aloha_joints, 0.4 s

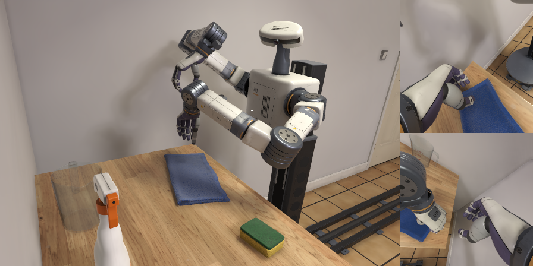R joints 125 18 -86 99 -92 101 -89, 490 -7 267, 0 0 -100, 98 -22 0, 32, tips 15 23 125, 21 70 125, 4 70 125, -13 71 122, -28 73 109. L joints 81 34 -64 97 106 -86 -39, 492 68 89, 1 7 -100, 22 97 7, 32, tips 15 -24 124, 21 -70 125, 4 -71 125, -13 -71 121, -27 -73 109. Torso joints 626. Camera 915 981 521, -41 -83 -38, -90 43 4
[1.407, 0.596, -1.121, 1.687, 1.856, -1.503, -0.689, 0.33, 0.015, -0.024, 0.124, 0.021, -0.070, 0.125, 0.004, -0.071, 0.125, -0.013, -0.071, 0.121, -0.027, -0.073, 0.109, 2.173, 0.313, -1.499, 1.727, -1.608, 1.767, -1.557, 0.33, 0.015, 0.023, 0.125, 0.021, 0.070, 0.125, 0.004, 0.070, 0.125, -0.013, 0.071, 0.122, -0.028, 0.073, 0.109, 0.626]

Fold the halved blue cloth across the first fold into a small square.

[1.334, 0.579, -1.154, 1.696, 1.801, -1.450, -0.734, 0.33, 0.015, -0.024, 0.124, 0.021, -0.071, 0.125, 0.004, -0.071, 0.125, -0.013, -0.071, 0.121, -0.027, -0.073, 0.109, 2.173, 0.313, -1.500, 1.728, -1.609, 1.767, -1.556, 0.34, 0.015, 0.023, 0.125, 0.021, 0.071, 0.125, 0.004, 0.070, 0.125, -0.013, 0.071, 0.122, -0.028, 0.073, 0.109, 0.626]
